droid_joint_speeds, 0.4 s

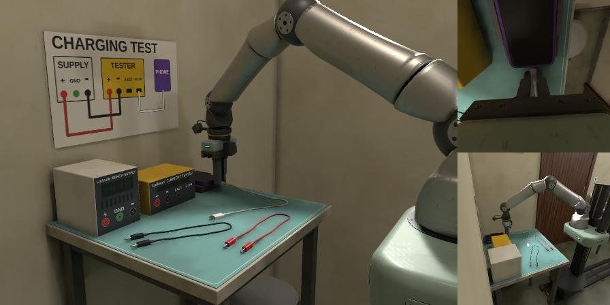R joints 8 55 -12 73 12 54 -22, 656 -164 36, -1 0 -100, 0 -100 0, 11. Torso joints 505. Base. Camera 3 710 341, 57 -80 -20, -82 -58 0

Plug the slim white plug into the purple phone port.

[0.00, 0.03, 0.00, -0.05, 0.00, 0.02, 0.01, 0.95, 0.000, 0.000, 0.000, 0.000]
